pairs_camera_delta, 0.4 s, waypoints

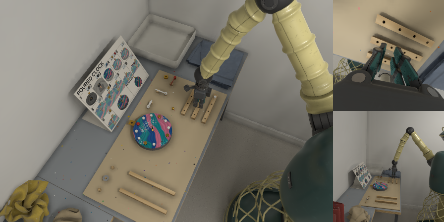R 171 -45 1472, 1 51 86, 34 -81 48, 22. Base. Camera 1336, -1 -51 -86

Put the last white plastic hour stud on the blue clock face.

position x=+92 y=-58 z=+43 rotation rx=+0.5 ry=+2.7 rz=+4.0 | base forward=+0 left=+0 turn_left=+0.0
